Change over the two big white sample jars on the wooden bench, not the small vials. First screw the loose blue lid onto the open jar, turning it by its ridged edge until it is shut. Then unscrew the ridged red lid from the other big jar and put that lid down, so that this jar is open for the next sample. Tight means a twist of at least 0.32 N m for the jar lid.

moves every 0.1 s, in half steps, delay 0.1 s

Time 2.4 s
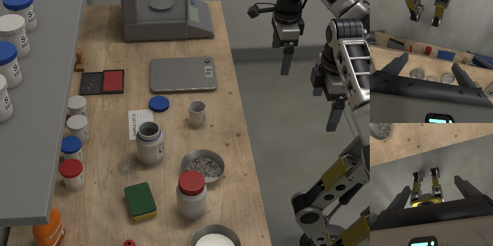C546 R564709511500600500494500600110e581666580 L581703453500600500506500400110e589664383

hold
R492504502500502500500 L496504502501494497500
R480510506500506500500 L488508504501486493500
R459522508501512502500 L472518508503470485500
R437536513500518504500 L457528513506452477500
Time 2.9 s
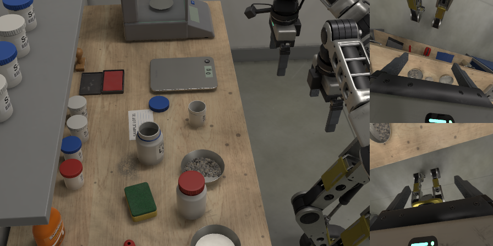C546 R559711512500600500499500600110e580668580 L578705454506600502518501402110e588666384

R416546517500522504500 L445534520510440472500
R403552522500526504500e482524496 L438538524515432469500e480530497
R399556523501528506500e479520491 L433540526520426469500e485534490
R398556522501528506497e475524486 L428540526524424472500e489540483
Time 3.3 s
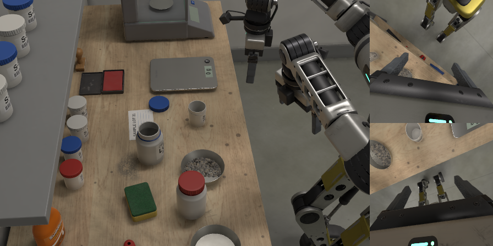C546 R542721515497600500515500599110e576672580 L567712458522596516557501418110e584670384

R397556523501528506500e472526481 L426540527528426476500e495544478
R395556524502528508500e471526475 L423540529533426481500e501544472
R397554523502530508500e468526469 L420538528536424486500e508544469
R397554523501530506500e464528462 L417538528537424489500e512542467
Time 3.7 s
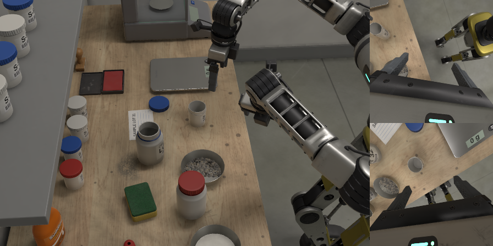C546 R518734521493600503538500592107e569679574 L548722465517583553595501468110e582682379

R397556523503528505500 L416536526538426496500
R397556523504528507500 L414536525537426501500
R405552521504526507500 L413534523537426506500
R417544519503524505500 L415532520535428511500
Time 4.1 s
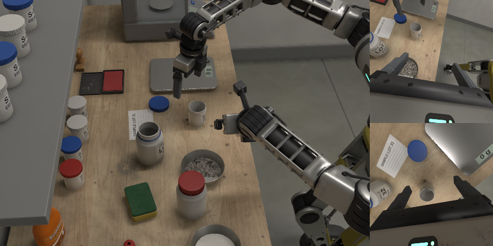C546 R496746526491599507556499583107e561687562 L530730470482566573597500523110e585689374

R437532513500518504500 L430524514530440514500e498466514
R465518507500510504500 L458512511519464510500
R486506503499504503497 L480506513511480508500
R493502499501500502497 L485506510507484505500
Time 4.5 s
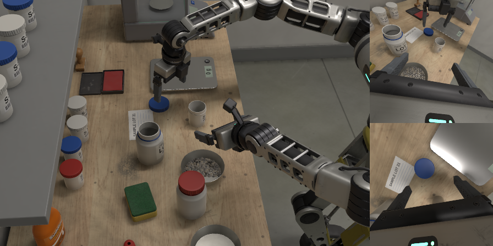C546 R487751528490599509564500577104e557691555 L519734473455552573585501552110e583680379

R493502499501500502500 L485502501507486505500e498398578
R494502501 L480500497505486506500e498448548
R496502500500502500500 L479508495505484506500e491482530
R495502498500502500500 L478510498505484504500e488486533
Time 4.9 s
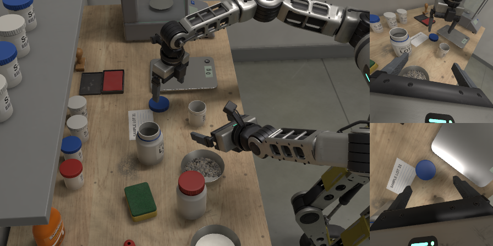C546 R486752528489599509564500577104e557692554 L516735473447547570580501560110e583667389

R494504501500502500500 L481508503506484503500e487490532
R495504503500502500500 L481506503507484505500e487500523
R496502500 L465514502510470511500e474510536
L444522505516452518500e453532556
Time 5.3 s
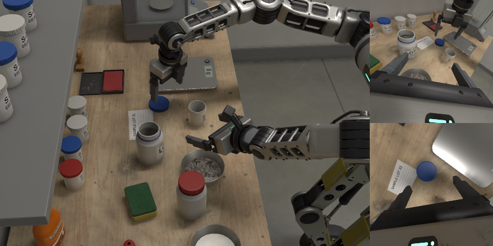C546 R485752528490599509565500576104e556693553 L510737473433539563568501573110e578666397

L430528505517440525500e439562561
L428530501514438527500e438592553
R500500500 L441526499513444525500e447602541
L459518499509460518500e465586528
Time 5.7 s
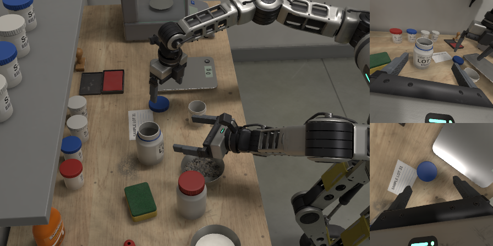C546 R485752528490599509565500576104e556693552 L495743474407519531532501595110e566683408

L477510499506476511500e481562512
L491504500503488505500
hold
hold
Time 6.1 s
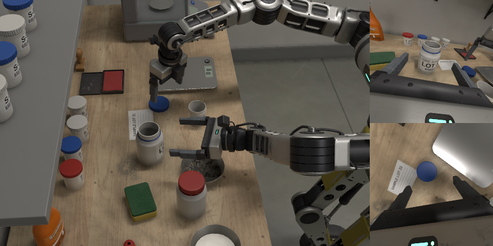C546 R485752528490599509565500576104e556693552 L493745474403514520520500598110e564691410

hold
R494510501501500502494 L485508501e498516496
R485524506502500504479 L468516503500500500496e495542491
R475542509505500504500 L446520508e495558494
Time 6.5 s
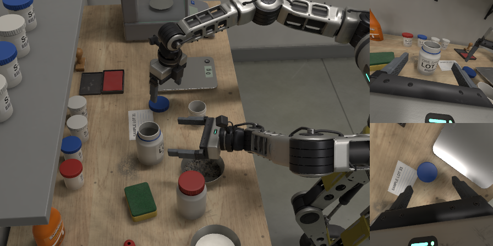C546 R483755529488599510565500576083e556694552 L489746474403514520520500598106e563695409

R471552509505500506497 L430520512500500500495
R477552508 L427518516
R485542506 L434510517500502500497
R491530505501500502500 L454506511
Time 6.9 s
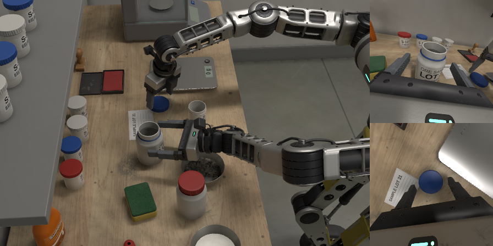C546 R479765531486598512565500576080e554702546 L474750477403514520520500598098e562704415

R496518500 L472502508
R499508503 L488500504
R501502502500500500472 L497500504500500500464
L500500500
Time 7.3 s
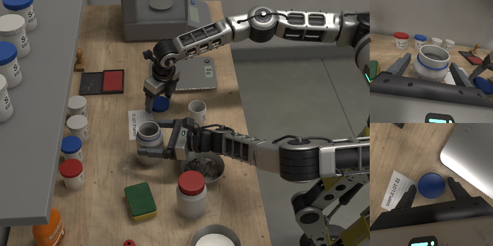C546 R478767531485598512565500576080e554703545 L471750478403514521521500598083e561705417

hold
hold
R499498498
R501490497 L505494502
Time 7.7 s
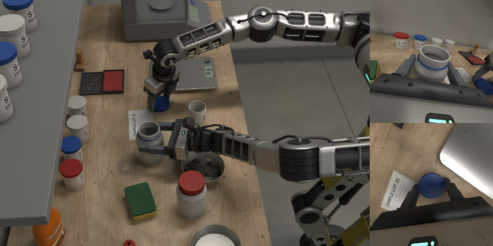C546 R478767531485598512565500576063e554703545 L471750478403514521521500598075e561705417

R503480494500496500500 L514488504
R510462485502488499500 L532484513
R519448472501480497500 L551484520
R528432454503468496500 L570488531e502476499
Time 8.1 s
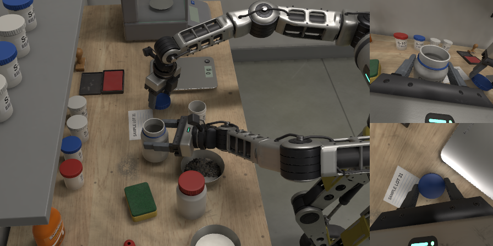C546 R480760527485598512559499581063e555698548 L477748480403514521521500598075e562702416

R536424443504456495500 L581494534
R542420433504448495500 L584500535
R546422428503444494500e510446497 L577504530
R545432427504446495500 L558512524
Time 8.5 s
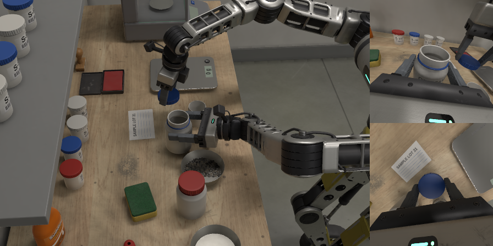C546 R489743514484598509525495597063e557687549 L494747487403514520521500598075e561700417

R545444427504450495500 L538516516
R545462427504456495500 L519518510
R546476428504464498500 L507512505
R543492435502472499500
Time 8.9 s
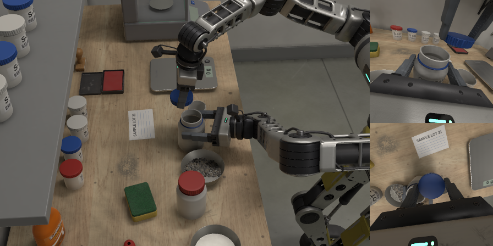C546 R497735500484598507495492600063e558682546 L500750490403514521521500598075e561702419

R535500446502480499500
R522504461501486497500
R514502475502492499500
R508502489500496500500
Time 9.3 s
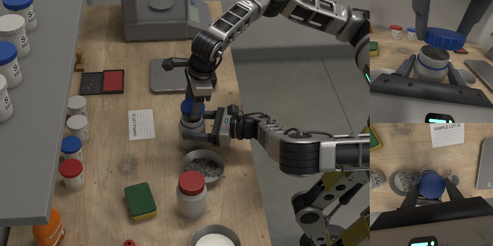C546 R504734489483598507481490598063e558680542 L500750490403514521521500598075e561702419

hold
hold
hold
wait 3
R495510498
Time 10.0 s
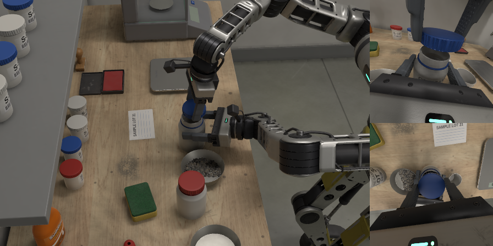C546 R505734489483598506480490598063e558680542 L500750490403514521521500598075e561702419

R491518496
R493524495
R495524498
R497520504
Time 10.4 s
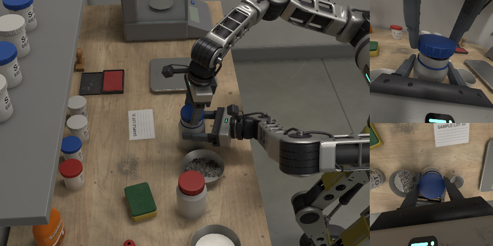C546 R503738488483598506480490598063e557682541 L500750490403514521521500598075e561702419

R501512511
R502506512
R503508514496500500500
R501508511489500501500
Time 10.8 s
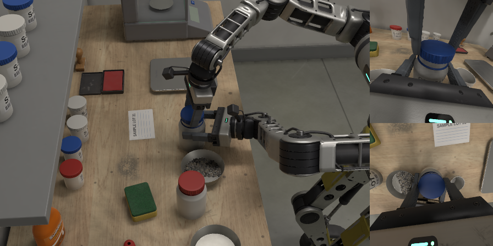C546 R503740489482598504480492598063e557683544 L500750490403514521521500598075e561702419

R500508509488502502500
R499508503491502500500
R497510499496500500500
R498508496
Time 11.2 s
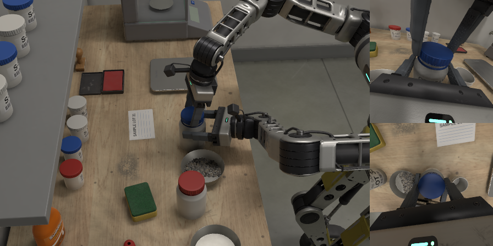C546 R503742490481598497480499598063e558684548 L500750490403514521522501598075e561702419

R497510495
R497510495
hold
hold
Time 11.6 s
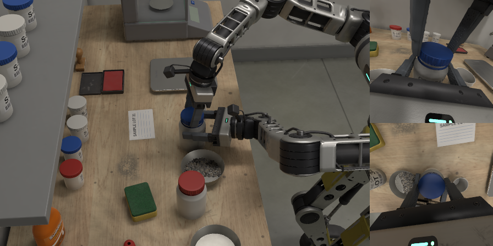C546 R503742489481598498480498598063e557684547 L500750490403514521521500598075e561702419

hold
R499510498496524500500
R497510499496550500500e502492490
R498510501496578500500
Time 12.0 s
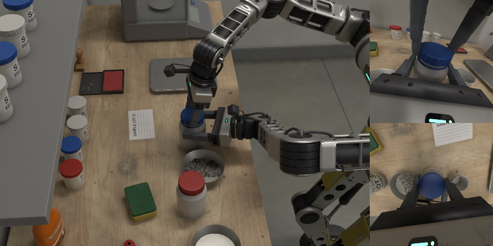C546 R503742489481598501497498600063e557683546 L500750490403514521521500598075e561702419

R498510501496596502500
R498510501496604502500
R499510503496606502500
R499510503497608504500
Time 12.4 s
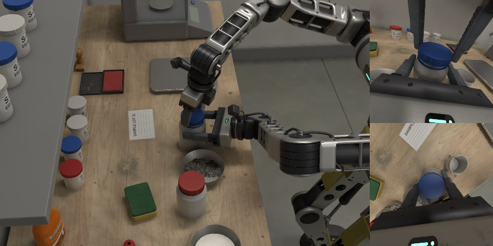C546 R504742490487598514565498576063e557682537 L500750490403513521521500598075e561702419

R501508502497608504500
R500508500498608505500
R500508500500610504500
R500508500500610504500
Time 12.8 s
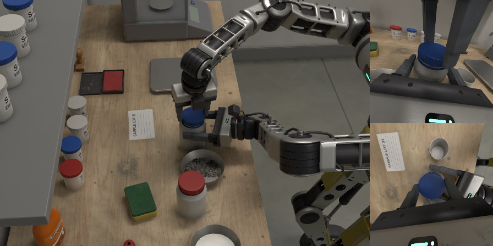C546 R505742490500598519600498507063e557685529 L500750490403513521521500598075e561702419

R500508500502608504500
R500506500502608504500
R500506500504608503500
R500506500504608503500
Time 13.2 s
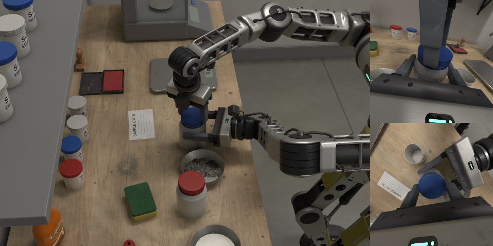C546 R505742490512598514581498441063e557688525 L500750490403514521521499598075e561702419

R499506498505608502500
R499504498505608502500e498498510
R499504498504608500500
R500504500504608500500 L500502500496500502500
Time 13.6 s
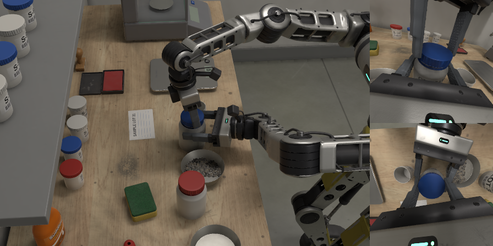C546 R505742489519598499505498400063e556689527 L500750489403514521521499598075e561702419

R499502498504608500500 L500502500
R499502498505608497500e504478538
R497502499503606496500
R498502501503600496500
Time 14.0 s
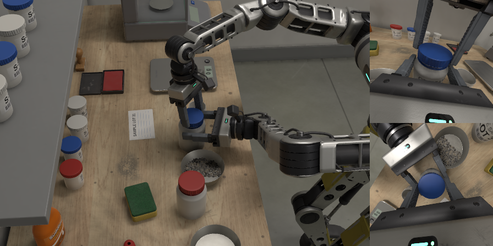C546 R505742488513598486433498426063e557684538 L500750489403514521521499598075e561702419

R498502501503592496500
R500500500503574496500
R500500500502558495500
R500500500502546495500
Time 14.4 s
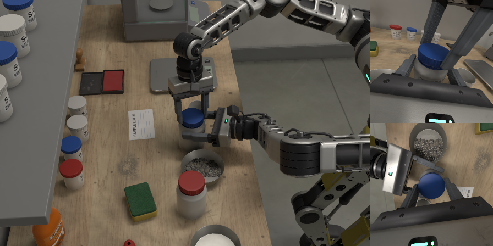C546 R504742488504598481405498468063e558681543 L500750490403514522522499598075e561702418

R501500502502536495500
R501500502502522495500
hold
hold
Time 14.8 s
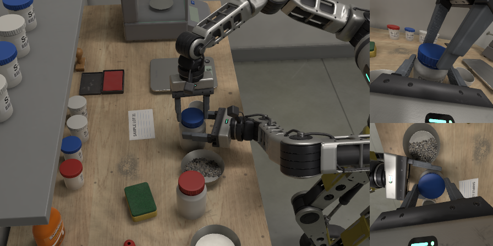C546 R504742488502598481401499484063e559679544 L500750490404514525525499597075e561702418

hold
R500502500502508499521
hold
hold
hold
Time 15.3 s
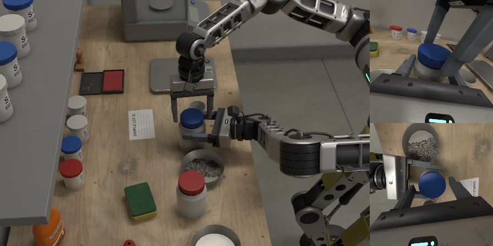C546 R504743488502598481401499487084e559679544 L500750489403513520521500598075e561702419

R500490500
R498472501
R498446505500500500504
R498418514
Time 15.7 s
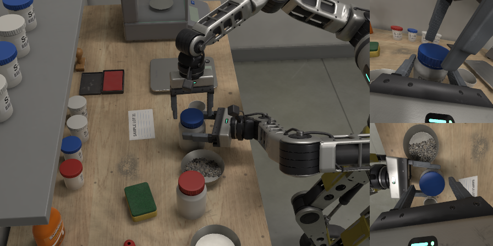C546 R504738488502598481401500488084e559678543 L500750489403513520521500598075e561702419

R498414522 L498500501
R499430519 L493494499
R498458514 L478488493
L461480486
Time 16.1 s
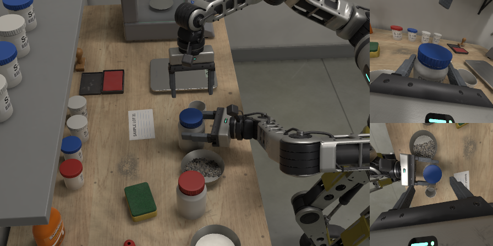C546 R504722492502598481401500488088e562671544 L498749489403514520521500598075e561701418

R500496500500500500503 L440482477
L423490470
L416496465e500502496
R500502500 L417502467e499506503
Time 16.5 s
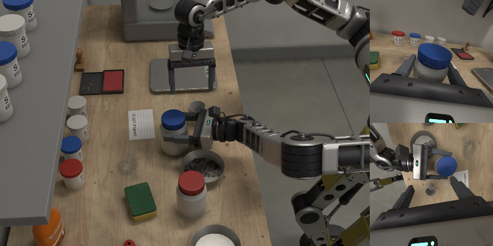C546 R504721492502598481401500488091e562671544 L483747483403514520521500598075e562701416

L431506473
L452514482
L472516490
L486514496
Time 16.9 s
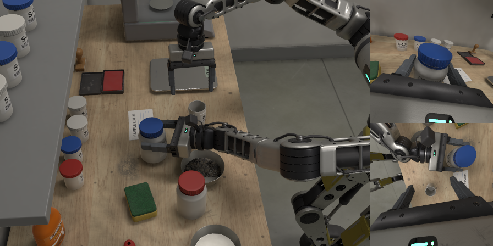C546 R504721492502598481401500488091e562671544 L471749478403514521521500598075e561704417

L496510497
L500504500
hold
hold
L500504500499500498535
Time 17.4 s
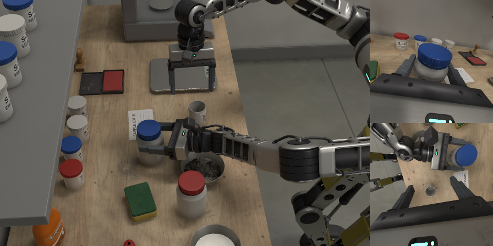C546 R504721492502598481401500488091e562671544 L471750478403513521521500598075e561705417

hold
hold
hold
L508496498
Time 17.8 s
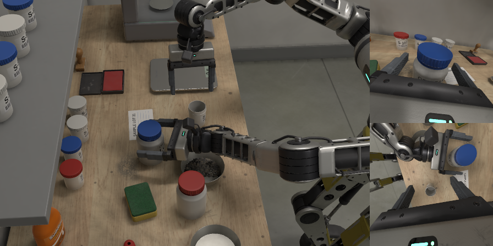C546 R504721493502598481401500488091e562671544 L471751478403514521521500598110e561705417

L520496496
L542494489
L570490483
L591488475e512472449
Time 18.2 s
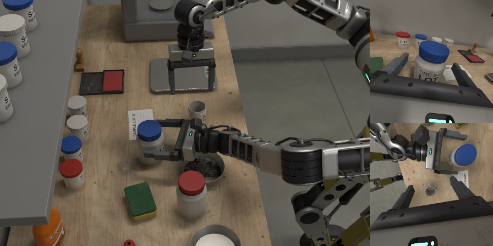C546 R504721493502598481401500488091e562671544 L480749476403514521521500598110e562702411

L603492468e517484437
R503500494 L608496461e523502427
R512502480502500499500 L608500452500502500500
R528506458504498500503e508486476 L605502447
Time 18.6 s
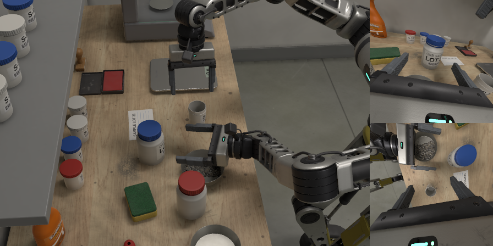C546 R505722491502598482401500488091e562671543 L503748468403515521522500598110e567701397

R544506434508496503500e508476464 L603502442e541522420
R557510416510494502503e508480451 L598506437500502500500e553540411
R564512403512492501500 L586506432e564536410
R566512398513492502504 L558504426e580534406
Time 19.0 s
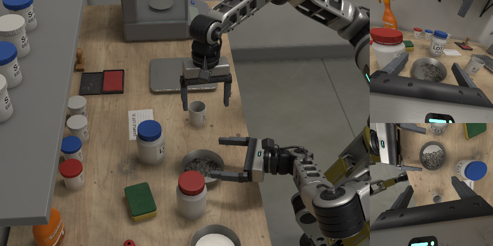C546 R516723474502599489401500484097e564667533 L523749454404515523523500597110e578706379

R568512397511494503500 L523504415500500500500e596526404
R565512400510494502503 L490504408499502498500e599506418
R561510409510494502500 L468504409
R550510427507494501500 L464502422
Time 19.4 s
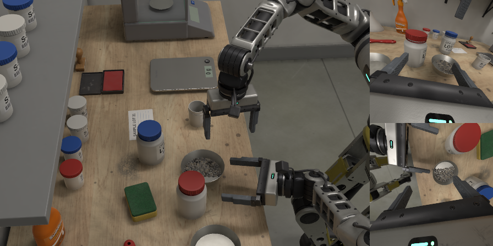C546 R531726453500600497402500479104e568666515 L523749436404515523524501597110e597708362

R532508449505496502500 L474502446
R517504473 L485500472
R506500490 L493500490
hold
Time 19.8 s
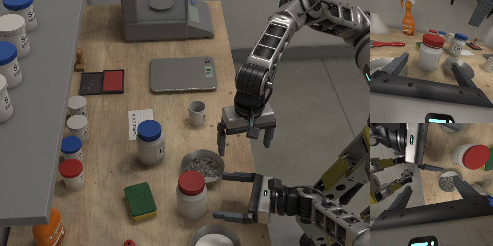C546 R535727445500600500403500477104e571667508 L520750428404516524524501597110e603707359

R500500500 L500500500
hold
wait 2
L486502503
L469506505502500499495
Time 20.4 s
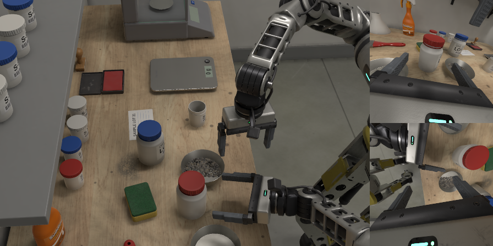C546 R535727445500600500403500477104e571667508 L519750428404516523524501597110e602707360

L447510512
L433512515500500500491
L434512517e448500534
L444510514500500500497
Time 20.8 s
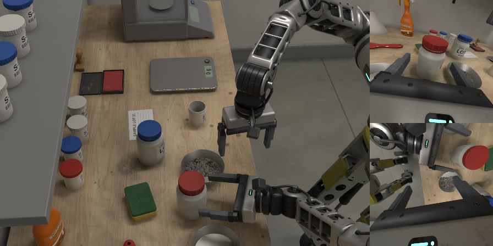C546 R535727445500600500403499477104e571667508 L507752431404515524524500597101e593708365

R500500500 L462506509
L478504505
L489502501
hold
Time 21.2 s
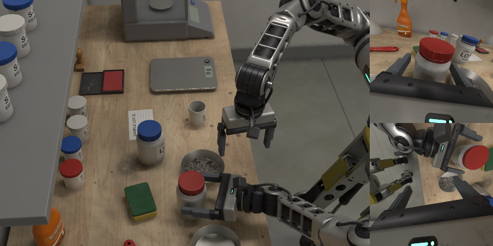C546 R535727445500600500403499477104e571667508 L500753432404515524524500597098e589708368

hold
L501500502500500500464
hold
hold
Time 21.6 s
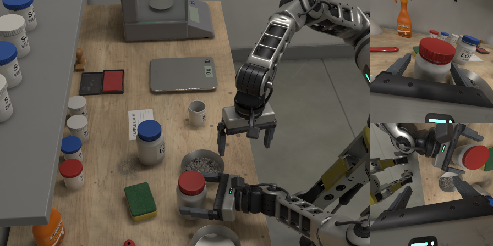C546 R535727445500600500403500477104e571667508 L500753432404515524524500597075e588708368

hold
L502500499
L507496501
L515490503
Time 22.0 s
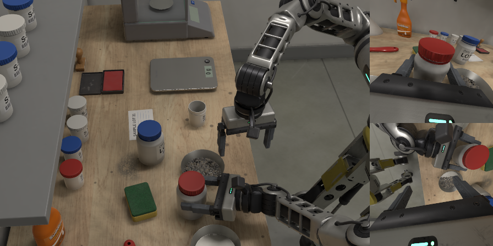C546 R535727445500600500403500477104e571667508 L500753432404516524524500597073e589708368

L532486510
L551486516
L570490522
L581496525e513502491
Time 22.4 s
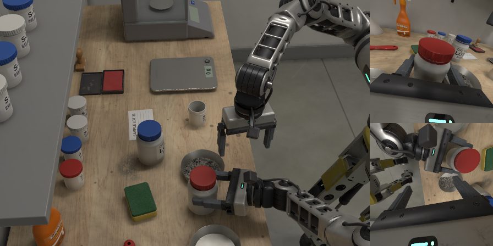C546 R535727445500600500403500477104e571667508 L511750436404516524524500597075e592708366

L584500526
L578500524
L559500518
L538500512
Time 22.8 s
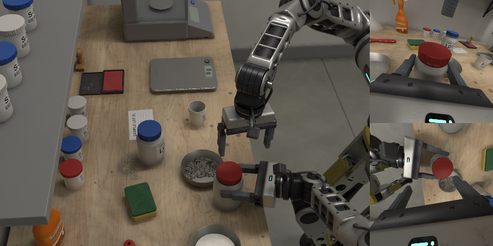C546 R535727445500600500403500477104e571667508 L527750441404516523524500597075e594710365

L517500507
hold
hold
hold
